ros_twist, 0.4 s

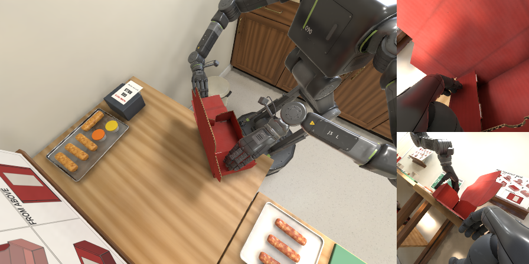R 463 -97 828, 17 74 -64, 14 63 76, 44, tips 15 16 125, 21 76 126, 4 75 125, -12 77 121, -27 79 109. L 468 270 924, 27 13 -96, -95 -11 -28, 96, tips 15 13 123, 21 -106 124, 4 -107 125, -12 -107 121, -28 -105 102. Base. Camera 682 444 1539, -15 -45 -88, -94 34 -1

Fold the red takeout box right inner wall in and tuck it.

right_twist: {linear: {x: 0.002, y: 0.040, z: 0.090}, angular: {x: 0.06, y: -0.02, z: -0.01}}
right_gripper: {position: 0.046}
right_thumb: {thumb_x: 0.000, thumb_y: 0.000, thumb_z: 0.000}
right_index: {index_x: 0.000, index_y: 0.000, index_z: 0.000}
right_middle: {middle_x: 0.000, middle_y: 0.006, middle_z: 0.000}
right_ring: {ring_x: 0.000, ring_y: 0.000, ring_z: 0.000}
right_little: {little_x: 0.000, little_y: 0.000, little_z: 0.000}
left_twist: {linear: {x: 0.000, y: 0.000, z: 0.000}, angular: {x: 0.00, y: 0.00, z: 0.00}}
left_gripper: {position: 0.087}
left_thumb: {thumb_x: 0.000, thumb_y: 0.000, thumb_z: 0.000}
left_index: {index_x: 0.000, index_y: 0.000, index_z: 0.000}
left_middle: {middle_x: 0.002, middle_y: 0.003, middle_z: 0.000}
left_ring: {ring_x: 0.000, ring_y: 0.000, ring_z: 0.000}
left_little: {little_x: 0.000, little_y: 0.000, little_z: 0.000}
cmd_vel: {linear: {x: 0.000, y: 0.000}, angular: {z: 0.000}}
